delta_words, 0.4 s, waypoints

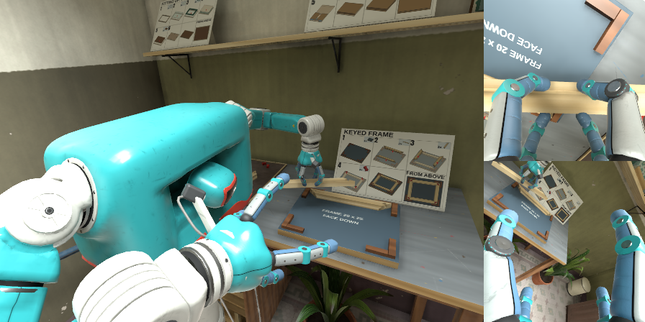R 36 232 294, 64 24 72, 76 -7 -65, 126, tips 0 -73 123, 72 0 123, 0 72 123, -72 0 123. L 218 454 847, 0 100 2, -74 1 -67, 49, tips 0 28 122, 31 0 122, 0 -34 124, -30 0 122. Base. Camera 620, -3 39 92, 100 8 0

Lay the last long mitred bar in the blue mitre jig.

R right 0 tipaway 0 L right 49 down 63 near 140 cw 25 close 15t500491497i479493492m503526488r516493494 B500500500
